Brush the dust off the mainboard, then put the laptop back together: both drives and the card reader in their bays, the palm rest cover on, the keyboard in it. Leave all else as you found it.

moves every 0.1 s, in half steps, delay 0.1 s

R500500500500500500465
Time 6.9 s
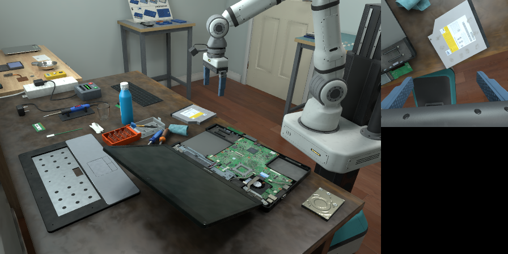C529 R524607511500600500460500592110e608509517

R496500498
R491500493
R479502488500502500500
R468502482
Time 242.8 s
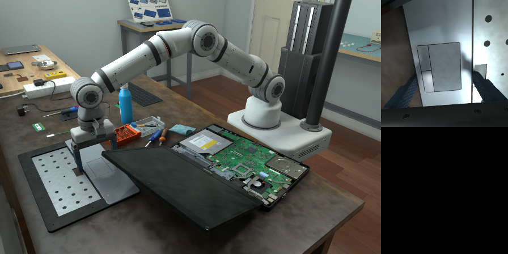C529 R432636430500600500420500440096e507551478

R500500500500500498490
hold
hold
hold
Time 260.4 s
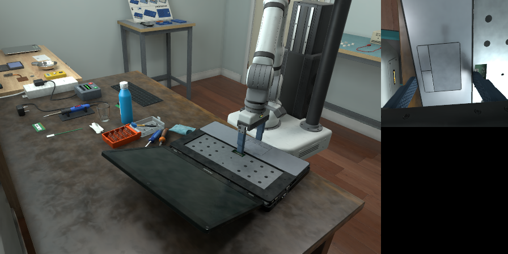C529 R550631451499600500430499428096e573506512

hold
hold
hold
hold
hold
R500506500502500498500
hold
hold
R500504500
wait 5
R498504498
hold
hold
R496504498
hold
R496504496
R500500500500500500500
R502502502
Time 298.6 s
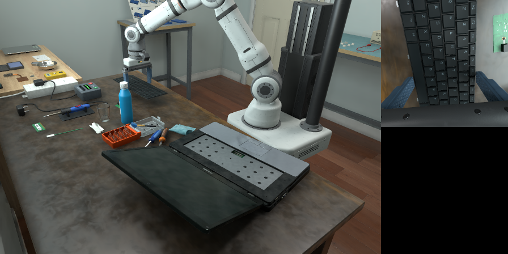C529 R444623564500600500424500434107e525522539

R537478452500498500500
R542482444
R547488439
R549494433
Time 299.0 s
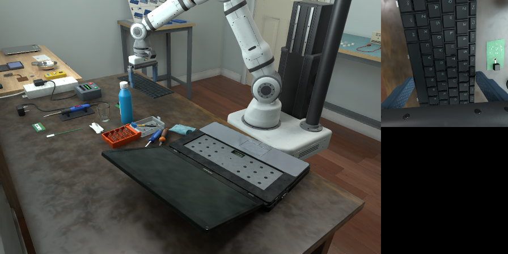C529 R453619553499600501425500434107e534516533

R550496427498498498500
R550494425
R550494425500498500500
R550496425
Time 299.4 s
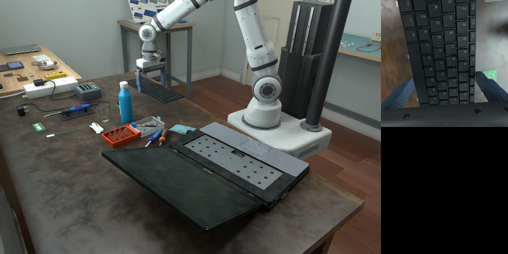C529 R464618537500600500426500433107e544511527

R548496425498498500500
R548496425
R550496425
R550498425
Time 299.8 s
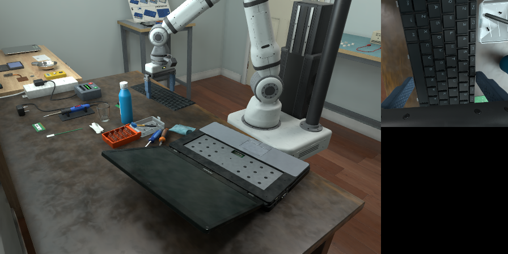C529 R474618520500600500426500432107e554508522

R552496425500498500500
R552496427
R552496427
R548496427498498498500
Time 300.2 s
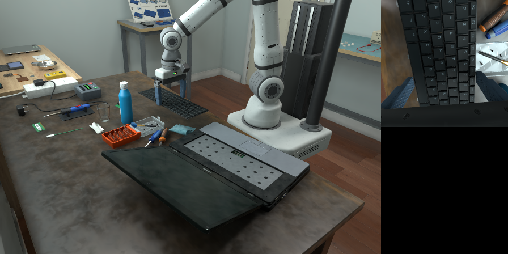C529 R486617504499600501427500432107e562506520

R548496429
R546498428498498500500
R546500428
R546500428
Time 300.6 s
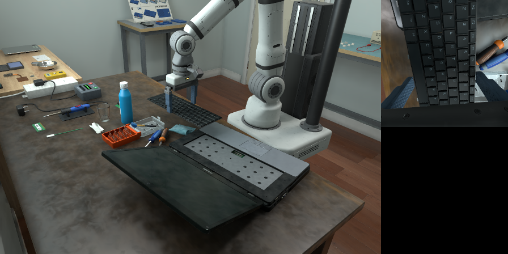C529 R496617489499600500428500431107e567506519

R544500428498498500500
R542500428
R542500430
R542502430
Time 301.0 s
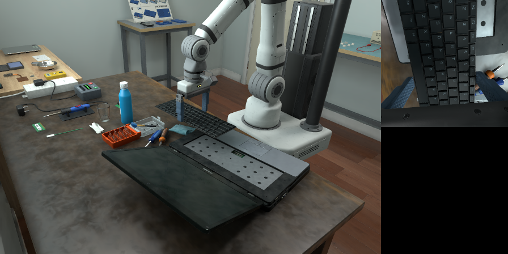C529 R506617473499600500428499430107e569506517

R542502430498498500500
R542502430
R542500430
R542500428498498500500
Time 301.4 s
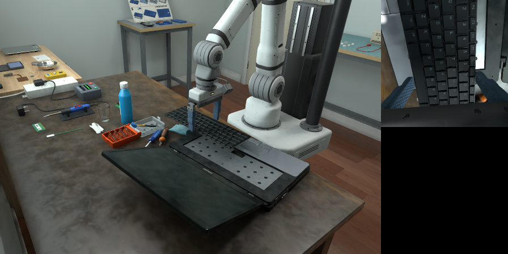C529 R515618458499600500429499430107e568506514

R542500428
R542500428
R539502432
R537506438500498500500
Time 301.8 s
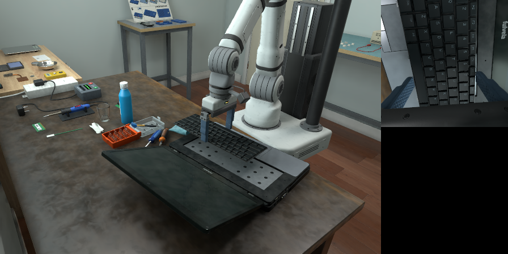C529 R525618443499600499430499429107e567507507

R530512449
R520516462
R513520475
R508522483
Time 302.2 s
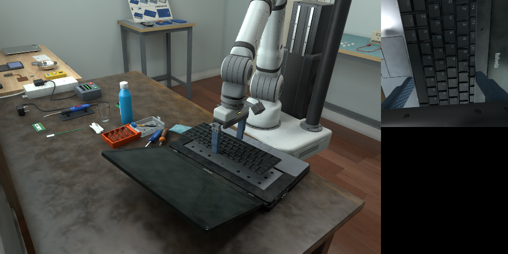C529 R531621433498600500430499428107e566509500

R505520488
R503518492
R500512496
R500506498
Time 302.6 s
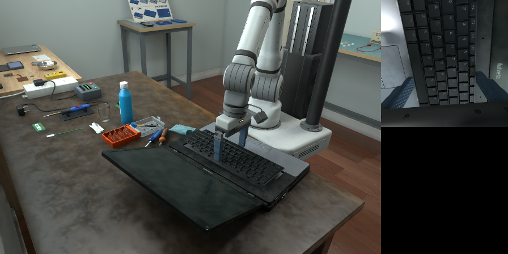C529 R532626431499600499430499428107e565510497

R500502500
hold
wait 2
R500500502
R500502502
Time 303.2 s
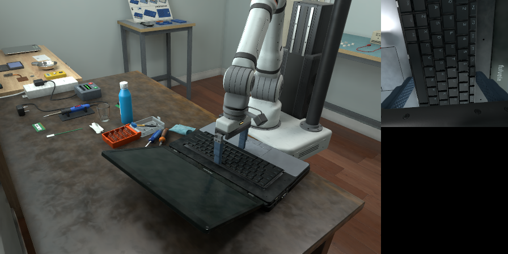C529 R532627431499600499430498428107e564510497

R500504502498498500500
R500504502
R500502502
R502502500
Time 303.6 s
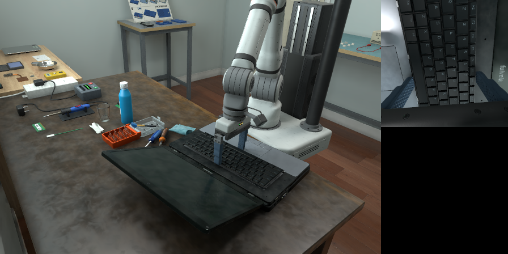C529 R532627431499600498431498428107e564510497

R502502500
R500502502
R500502502
R500502500
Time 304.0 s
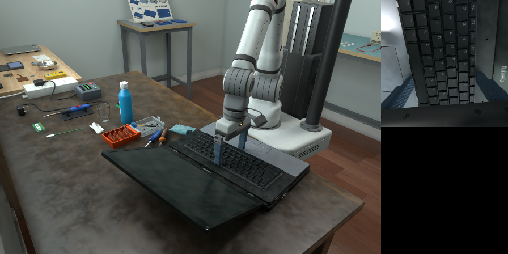C529 R532628432499600498431498428107e564510497

R500502500
R500502500
R500504500
hold
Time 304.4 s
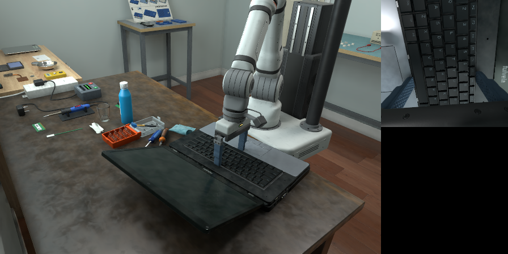C529 R532629432499600499431498428107e564510496

R500498500
hold
hold
hold
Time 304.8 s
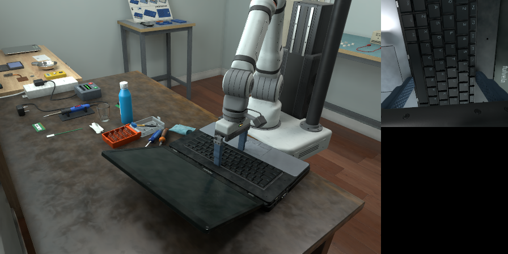C529 R532629432499600499431498428107e564510496

hold
hold
R502500500
hold
R500502500
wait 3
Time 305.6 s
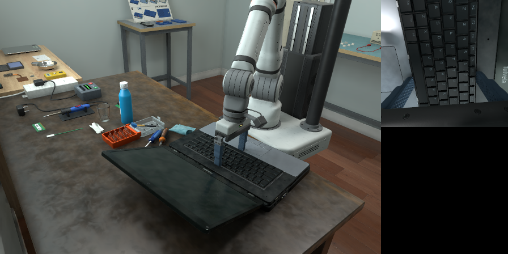C529 R532629432499600499431499428107e564510496

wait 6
R498498500
hold
R500498500498500502500
R500498498
R498498498
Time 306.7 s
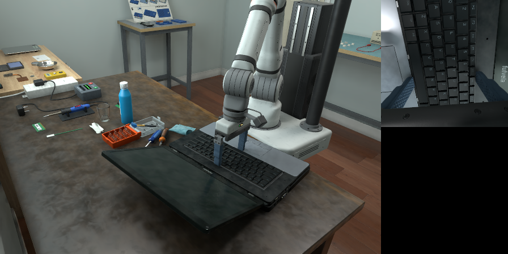C529 R532628432498600498431497428107e564510497

hold
R498498498498500502500
hold
R500500500
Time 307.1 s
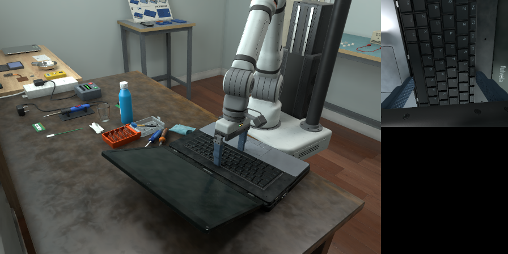C529 R531628431497600497431496428107e564510497

hold
hold
R500500500
hold
R500500500
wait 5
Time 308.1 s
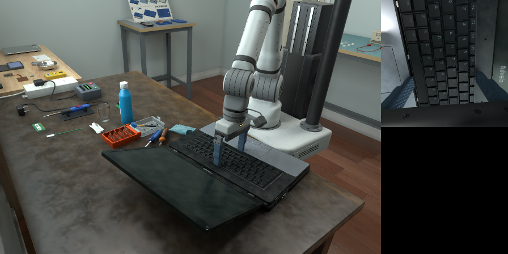C529 R531629431497600497431496428107e564510496

R502500500
hold
R502500502
hold
R502500500
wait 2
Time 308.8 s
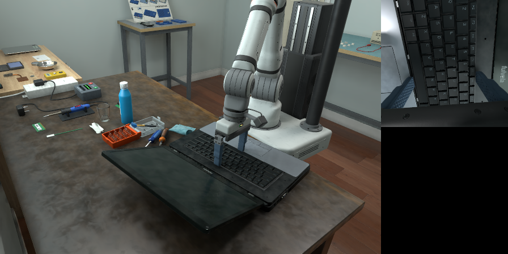C529 R532629431497600497431496428107e564510497

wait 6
R500498502
hold
hold
R500500500502500498500
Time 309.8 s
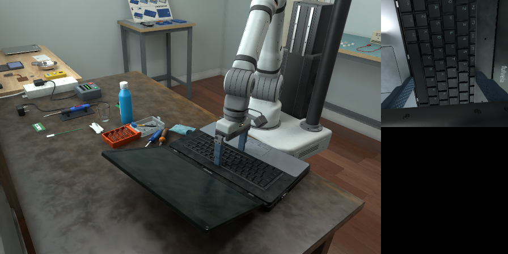C529 R532629431497600497431496428107e564510497

hold
hold
R500498500498500500514
R500500500
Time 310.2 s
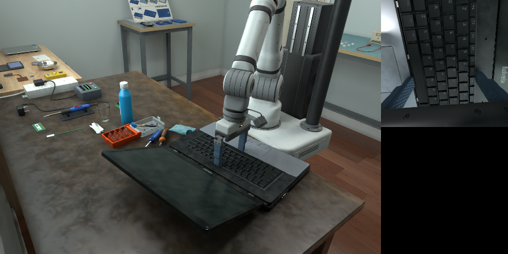C529 R532629431498600498431497428108e564510496

hold
hold
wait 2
R502500500502500500500
hold
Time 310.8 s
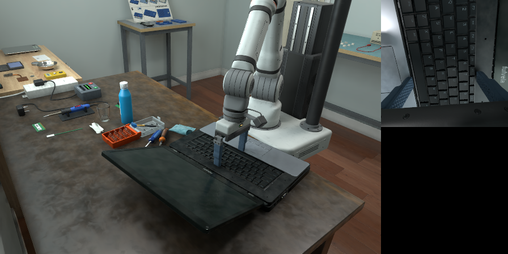C529 R532629431498600498431497428110e564510496

R502500502
R502500502500500498500
hold
R500500502
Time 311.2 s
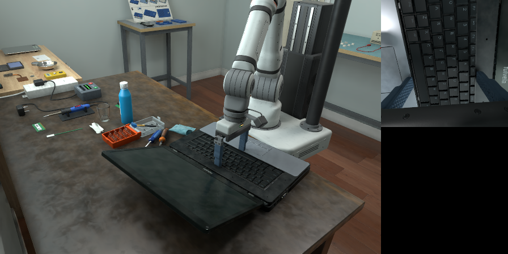C529 R532629432499600498431498428110e564510496

hold
R500498500
hold
R502500500
hold
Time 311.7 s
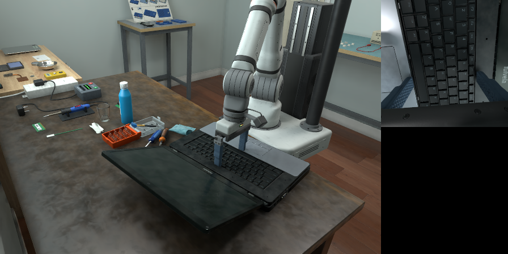C529 R532629432499600498431498428110e564510496

R500498502
R500498502
hold
hold
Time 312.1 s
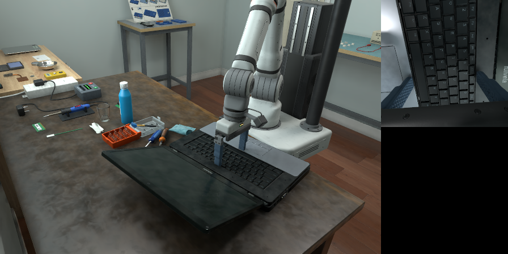C529 R532629432499600498431498428110e564510497

R500498500
R500494500
R500492500
R500492498502500500500
hold
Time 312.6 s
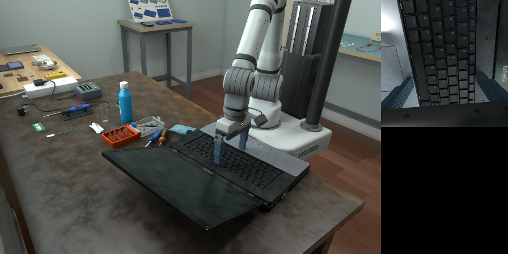C529 R532628432499600498431498428110e565510497

hold
hold
R500500500500500500485
hold
hold
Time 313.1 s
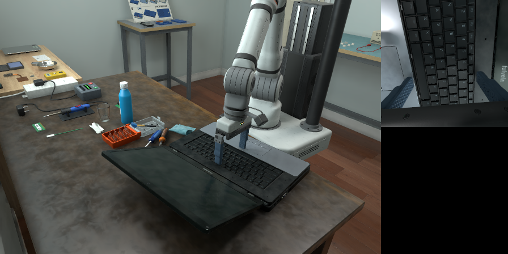C529 R532627432499600499431499428106e565510497

hold
hold
hold
R500500500500500500481
hold
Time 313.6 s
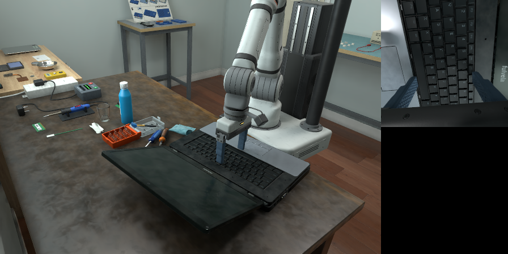C529 R532627432499600499431499428091e565510497

R500502498
hold
R502504500
hold
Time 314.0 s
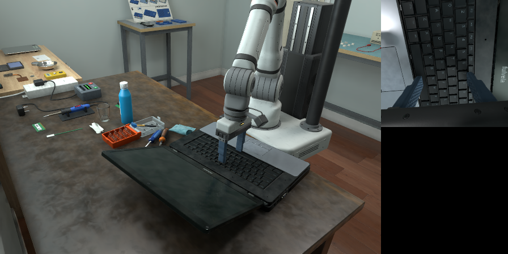C529 R532628431499600499431499428076e564510497

R500502500
hold
hold
hold
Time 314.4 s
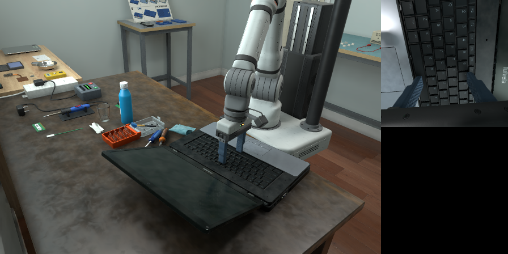C529 R532628432499600499431499428076e564510496

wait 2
R502502502
hold
R500502500
R500502498
hold
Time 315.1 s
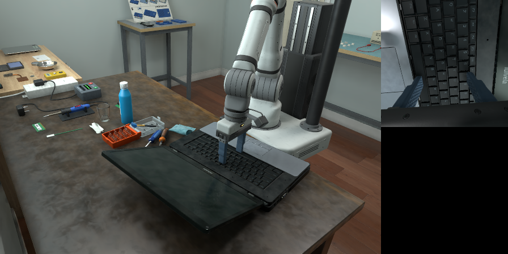C529 R533629432499600499431499428076e564510496

R500502500
hold
R498502500
R500502502
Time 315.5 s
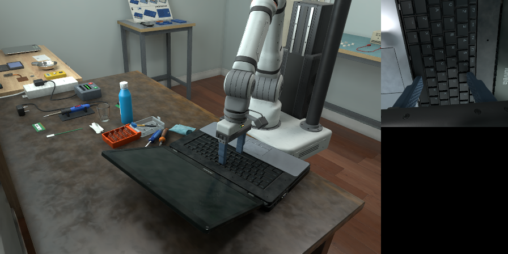C529 R532629432499600499431499428076e564510496

R500502502
R500504502
hold
R500506500
R498506500498500500500
R498508500
hold
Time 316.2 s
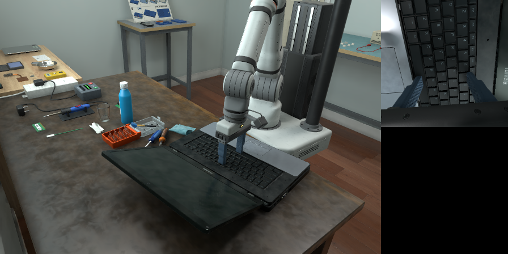C529 R532629432500600499431499428076e564510496

R500510500
R500512500
hold
R500500500500500500500
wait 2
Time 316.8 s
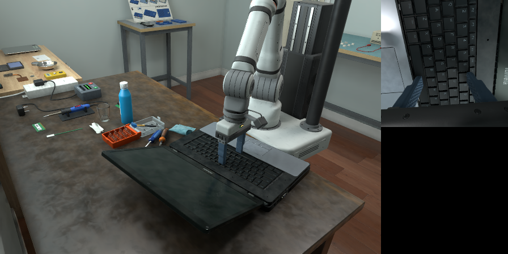C529 R532629432500600499431499428076e564510496

hold
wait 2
R500498500
R500494502500500500534
R503490506
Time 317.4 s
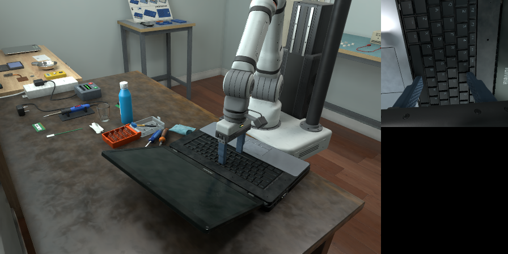C529 R532629432500600499431499428076e564510496

R511488511498500502500
R520488520
R529490529498500502500
R536494538498500504500
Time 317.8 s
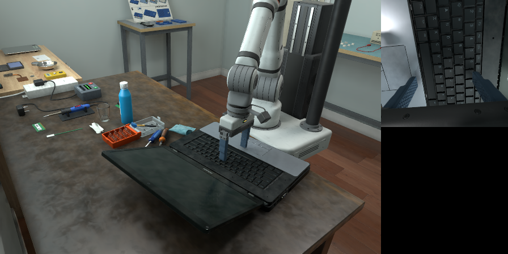C529 R536626436498600498431497428105e568508502

R542498543498500504500
R541498545498500504500
R540498542498500504500
R534500536
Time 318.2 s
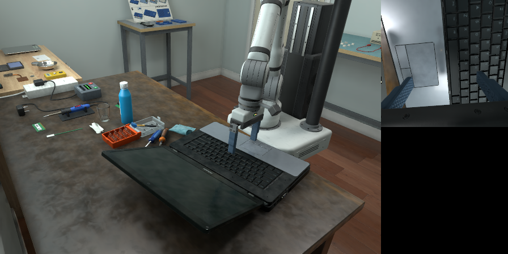C529 R545626445495600495431493428110e573506513

R527502527498500502500
R516506518
R511508511
R506510505
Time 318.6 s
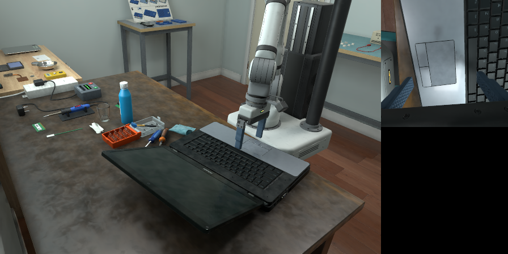C529 R549627450494600494431492428110e575505518

R502512500
R500512500
R500510500
R502506500
